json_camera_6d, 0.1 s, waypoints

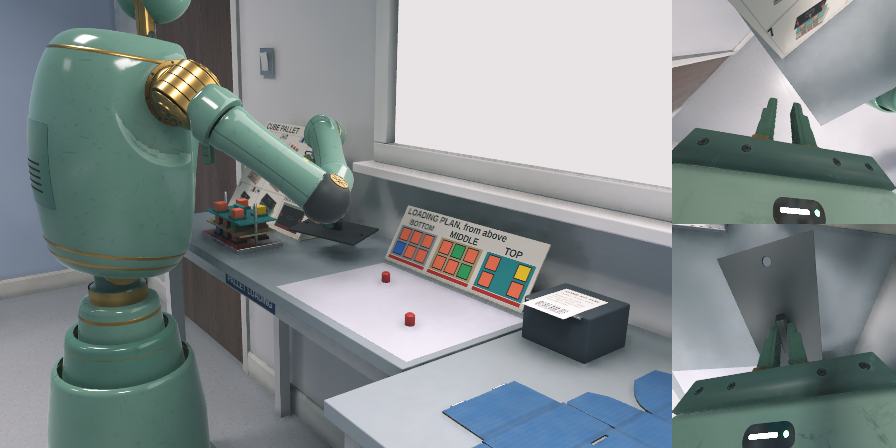R -10 -6 1469, 7 92 38, 62 -34 71, 11. L -380 -192 1878, 1 97 25, -26 25 -93, 20. Base. Camera 441, 0 -97 -25
{"right": {"position": [-0.010, -0.006, 1.469], "rotation": [-0.780, -0.182, 0.598, 0.621, -0.337, 0.708], "gripper": 0.011}, "left": {"position": [-0.380, -0.192, 1.878], "rotation": [0.965, 0.060, -0.255, -0.262, 0.246, -0.933], "gripper": 0.020}, "base": [0.000, 0.000, 0.000]}

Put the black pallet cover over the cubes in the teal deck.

{"right": {"position": [-0.008, -0.010, 1.461], "rotation": [-0.866, -0.135, 0.482, 0.491, -0.417, 0.765], "gripper": 0.000}, "left": {"position": [-0.380, -0.192, 1.878], "rotation": [0.965, 0.061, -0.254, -0.261, 0.246, -0.933], "gripper": 0.020}, "base": [0.000, 0.000, 0.000]}
